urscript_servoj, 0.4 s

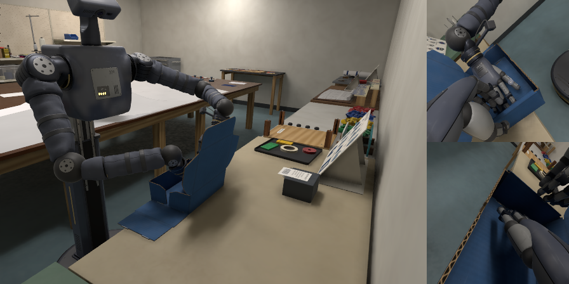R joints 34 11 -51 83 56 -69 -43, 471 47 791, 0 -2 -100, 6 100 -2, 30, tips 56 104 75, 27 144 97, 4 154 100, -18 145 97, -39 121 88. L joints 58 51 -70 98 101 -64 -58, 478 170 903, 0 0 -100, 5 100 0, 32, tips 15 -24 125, 21 -69 125, 4 -73 126, -12 -71 122, -27 -72 110. Torso joints 733. Base. Camera 1035 -721 1347, -48 81 -34, 85 52 3
servoj([0.5864, 0.1966, -0.8849, 1.4417, 0.9768, -1.2070, -0.7463]) # right
rq_move(174) # right
set_thumb([0.056, 0.104, 0.075]) # right
set_index([0.027, 0.144, 0.097]) # right
set_middle([0.004, 0.154, 0.100]) # right
set_ring([-0.018, 0.145, 0.097]) # right
set_little([-0.039, 0.121, 0.088]) # right
servoj([1.0051, 0.8973, -1.2130, 1.7022, 1.7545, -1.1255, -1.0078]) # left
rq_move(169) # left
set_thumb([0.015, -0.024, 0.125]) # left
set_index([0.021, -0.069, 0.125]) # left
set_middle([0.004, -0.073, 0.126]) # left
set_ring([-0.012, -0.071, 0.122]) # left
set_little([-0.027, -0.072, 0.110]) # left
set_torso([0.733])
set_base([0.000, 0.000, 0.0000])

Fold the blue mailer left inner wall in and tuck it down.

servoj([0.5932, 0.1918, -0.8940, 1.4309, 0.9656, -1.2186, -0.7386]) # right
rq_move(183) # right
set_thumb([0.055, 0.104, 0.075]) # right
set_index([0.027, 0.144, 0.096]) # right
set_middle([0.005, 0.147, 0.109]) # right
set_ring([-0.018, 0.144, 0.097]) # right
set_little([-0.040, 0.123, 0.085]) # right
servoj([1.0044, 0.9225, -1.1979, 1.6888, 1.7691, -1.1329, -1.0124]) # left
rq_move(172) # left
set_middle([0.004, -0.071, 0.126]) # left
set_little([-0.028, -0.072, 0.110]) # left
set_base([0.000, 0.000, 0.0005])
